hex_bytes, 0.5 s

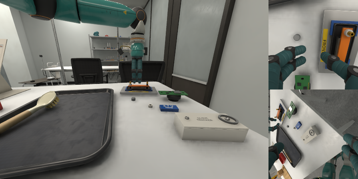R 369 -38 128, -47 77 44, 56 64 -52, 109, tips 0 -64 145, 12 63 146, -12 62 147. L 13 85 443, 0 100 0, 6 0 100, 26, tips 0 22 145, 12 -21 146, -12 -21 147. Base. Head 22 17. Camera 922, 0 29 96, 100 0 0

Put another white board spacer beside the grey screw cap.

800800800800800800211800800800800800800800800800978AF2810800800800C6980080F800800800800800800800800800800800800
